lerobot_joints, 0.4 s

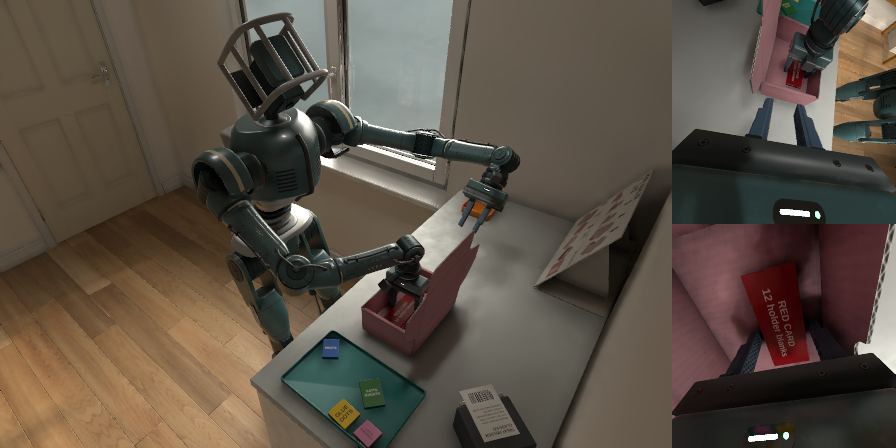R joints 61 5 -75 71 58 -91 151, 483 15 17, 0 -1 -100, -100 -2 0, 67. L joints 68 43 -52 67 110 -92 -64, 547 219 214, -7 -70 -71, -99 -2 12, 30. Torso joints 454. Base. Camera 905 -724 920, -55 60 -59, 76 65 -4
{"right_j1.pos": 60.7, "right_j2.pos": 5.3, "right_j3.pos": -75.1, "right_j4.pos": 70.9, "right_j5.pos": 58.3, "right_j6.pos": -91.1, "right_j7.pos": 150.6, "right_grip.pos": 61, "left_j1.pos": 67.8, "left_j2.pos": 43.1, "left_j3.pos": -52.4, "left_j4.pos": 67.3, "left_j5.pos": 110.3, "left_j6.pos": -92.0, "left_j7.pos": -64.0, "left_grip.pos": 27, "t1.pos": 454.3, "forward.pos": 0.0, "left.pos": 0.0, "turn_left.pos": 0.0}

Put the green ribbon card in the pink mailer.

{"right_j1.pos": 65.7, "right_j2.pos": 9.2, "right_j3.pos": -71.5, "right_j4.pos": 78.5, "right_j5.pos": 62.9, "right_j6.pos": -98.5, "right_j7.pos": 153.0, "right_grip.pos": 61, "left_j1.pos": 67.8, "left_j2.pos": 43.1, "left_j3.pos": -52.4, "left_j4.pos": 67.3, "left_j5.pos": 110.3, "left_j6.pos": -91.9, "left_j7.pos": -64.0, "left_grip.pos": 27, "t1.pos": 454.8, "forward.pos": -0.1, "left.pos": 0.2, "turn_left.pos": 0.0}
